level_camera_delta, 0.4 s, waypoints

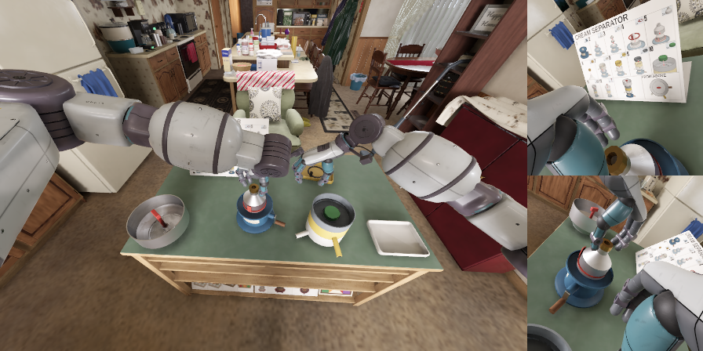R 177 479 457, 0 100 0, -97 0 26, 56, tips 21 20 153, 30 96 155, 6 96 154. L -33 481 427, 2 100 1, 65 0 -76, 56, tips 21 -19 153, 30 -96 154, 6 -96 155. Base. Head 0 45. Camera 1457, 0 71 71, 100 0 0

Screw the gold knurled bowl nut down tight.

R499499500500500500501m500500500 L499500499499482502501t500500500m500500500 B500500500
